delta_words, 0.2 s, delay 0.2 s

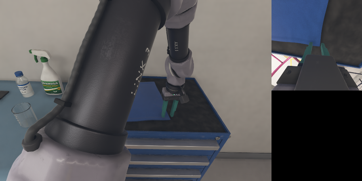R 167 472 480, 0 100 0, 99 0 14, 30. Camera 1460, 3 58 81, 100 -4 0

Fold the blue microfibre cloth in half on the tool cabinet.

R down 11
